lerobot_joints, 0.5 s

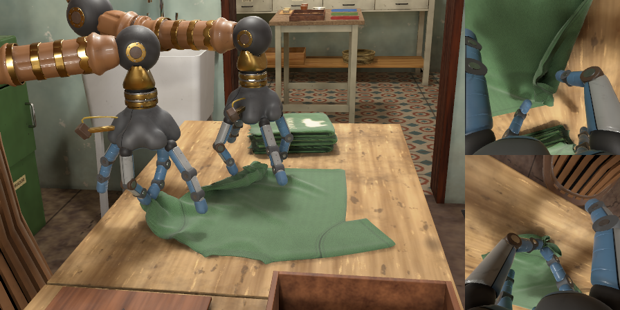R joints -1 -18 -8 112 -3 -95 -56, 397 -179 51, 0 0 -100, 43 90 0, 0, tips 0 -12 174, 116 0 177, 0 7 172, -116 0 177. L joints -23 14 -1 77 0 -91 47, 598 17 39, 0 0 -100, -92 -39 0, 80, tips 0 50 179, 144 0 159, 0 -50 179, -146 0 158. Torso joints 604. Camera 611 -1205 500, -5 94 -34, 100 4 -3
{"right_j1.pos": -0.8, "right_j2.pos": -17.6, "right_j3.pos": -7.8, "right_j4.pos": 112.0, "right_j5.pos": -2.6, "right_j6.pos": -94.6, "right_j7.pos": -56.3, "right_grip.pos": 0, "right_thumb_x.pos": 0.0, "right_thumb_y.pos": -11.9, "right_thumb_z.pos": 174.1, "right_index_x.pos": 115.6, "right_index_y.pos": -0.3, "right_index_z.pos": 176.7, "right_middle_x.pos": -0.1, "right_middle_y.pos": 6.6, "right_middle_z.pos": 171.6, "right_ring_x.pos": -115.7, "right_ring_y.pos": 0.0, "right_ring_z.pos": 176.9, "left_j1.pos": -22.7, "left_j2.pos": 14.0, "left_j3.pos": -0.9, "left_j4.pos": 76.9, "left_j5.pos": 0.3, "left_j6.pos": -91.0, "left_j7.pos": 46.5, "left_grip.pos": 41, "left_thumb_x.pos": 0.0, "left_thumb_y.pos": 49.5, "left_thumb_z.pos": 178.9, "left_index_x.pos": 144.3, "left_index_y.pos": 0.0, "left_index_z.pos": 159.2, "left_middle_x.pos": -0.3, "left_middle_y.pos": -49.6, "left_middle_z.pos": 178.8, "left_ring_x.pos": -145.9, "left_ring_y.pos": -0.1, "left_ring_z.pos": 157.6, "t1.pos": 604.2}

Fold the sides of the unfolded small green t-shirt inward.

{"right_j1.pos": -0.8, "right_j2.pos": -17.6, "right_j3.pos": -7.8, "right_j4.pos": 112.1, "right_j5.pos": -2.6, "right_j6.pos": -94.6, "right_j7.pos": -56.3, "right_grip.pos": 0, "right_thumb_x.pos": 0.0, "right_thumb_y.pos": 3.5, "right_thumb_z.pos": 163.7, "right_index_x.pos": 115.2, "right_index_y.pos": -0.3, "right_index_z.pos": 176.9, "right_middle_x.pos": -0.3, "right_middle_y.pos": -13.4, "right_middle_z.pos": 156.6, "right_ring_x.pos": -116.4, "right_ring_y.pos": 0.0, "right_ring_z.pos": 176.1, "left_j1.pos": -22.7, "left_j2.pos": 14.1, "left_j3.pos": -0.9, "left_j4.pos": 75.2, "left_j5.pos": 0.3, "left_j6.pos": -89.1, "left_j7.pos": 46.5, "left_grip.pos": 41, "left_thumb_x.pos": 0.0, "left_thumb_y.pos": 49.5, "left_thumb_z.pos": 178.8, "left_index_x.pos": 146.8, "left_index_y.pos": 0.0, "left_index_z.pos": 156.7, "left_middle_x.pos": -0.3, "left_middle_y.pos": -49.7, "left_middle_z.pos": 178.7, "left_ring_x.pos": -146.2, "left_ring_y.pos": -0.1, "left_ring_z.pos": 157.3, "t1.pos": 604.2}
